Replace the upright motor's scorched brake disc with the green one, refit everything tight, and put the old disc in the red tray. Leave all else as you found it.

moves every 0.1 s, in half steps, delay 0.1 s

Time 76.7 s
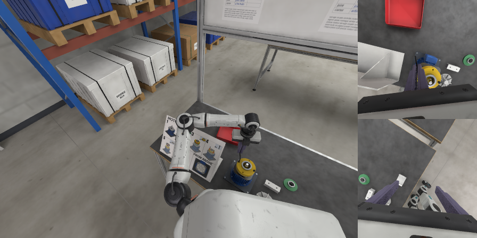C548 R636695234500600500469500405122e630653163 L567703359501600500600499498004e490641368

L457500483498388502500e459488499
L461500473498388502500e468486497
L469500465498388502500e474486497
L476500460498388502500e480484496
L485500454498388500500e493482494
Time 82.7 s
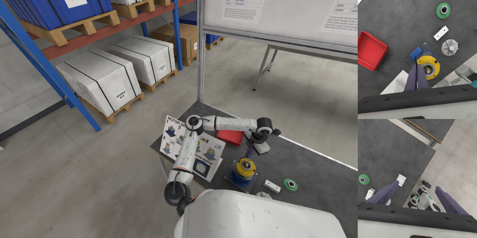C548 R636695234500600500469500405122e630653163 L578702350500600500527500404004e505645366

hold
hold
L496500509500478500500
L492500519500452500500
L482500527500424500500e479490504
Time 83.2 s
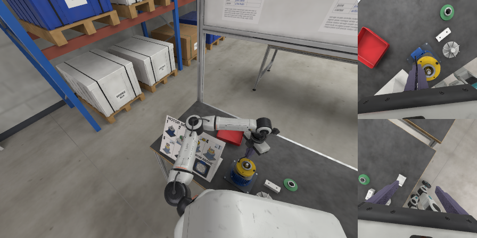C548 R636695234500600500469500405122e630653163 L578703352500600500543500410004e504645366

L472500533500400500500e468488505
L463500529500392502500e459492508
L459500522500390502500e458492507
L455500511500390502500
L453500502500390502500
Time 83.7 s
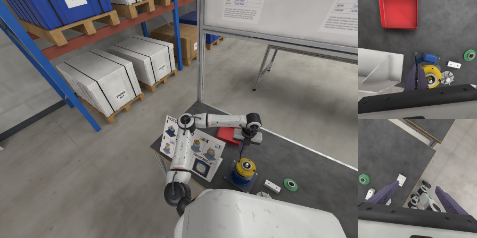C548 R636694234500600500469500405122e630653163 L569703359501600500598499478004e496642368

L453500492500388502500
L457500483500388502500e461488500
L463500474498390502500e468486497
L468500467498390502500e474488497
L476500458498388502500e484486497
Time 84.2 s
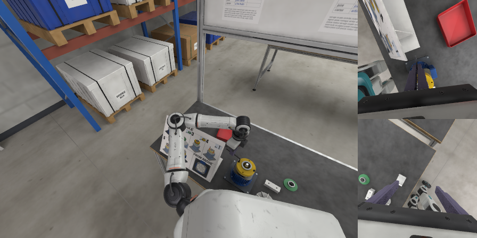C548 R636695234500600500469500405122e630653163 L556702354500600501558499581004e482639368

L485500454498388500500e493482494
L496500452498388500500e504480493
L506500452498388500500e516478491
L517500457498390500500e524474491
L525500460498390500500e533472489
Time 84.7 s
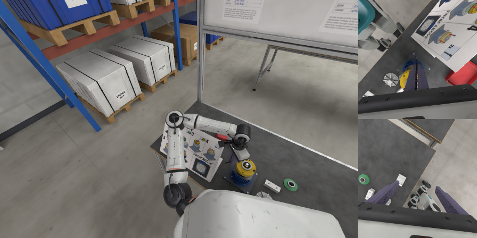C548 R636694234500600500469500405122e630653163 L555702341500600500457500590004e484633366

L534500466500388500500e540472486
L541500472500388498500e543472483
L547500481500388498500e543474481
L549500492500388498500e543474481
L549500502500388498500e539476480
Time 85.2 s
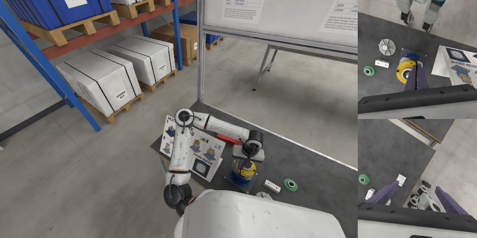C548 R636694234500600500469500405122e630653163 L566702334499600499400499506004e497625361

L547500510502392498500e535478479
L539500517502406498500e528482482
L529500518502426498500
L512500509500470498500
L498498500500508498500
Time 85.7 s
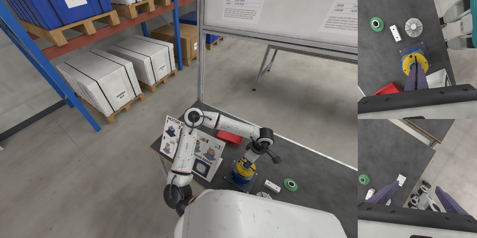C548 R636695234500600500469500405122e630653163 L574702337500600499422499438004e503622357

L495492497500514498500
L496486499502510500500
L493488496502520502500
L488492491500538500500
L473498490500566500500
